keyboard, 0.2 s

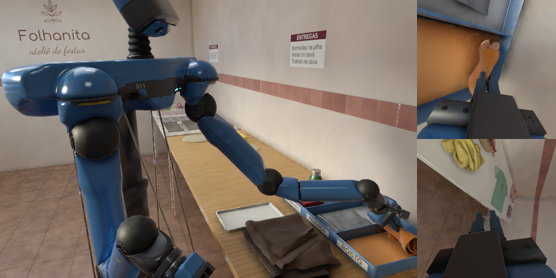R 22 444 402, 76 53 -38, 48 -85 -23, 18. L 658 623 943, 65 74 18, 72 -67 20, 9. Base. Camera 720, -1 28 96, 100 4 0

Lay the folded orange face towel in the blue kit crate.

L> a13 f9 s3 j1 x3
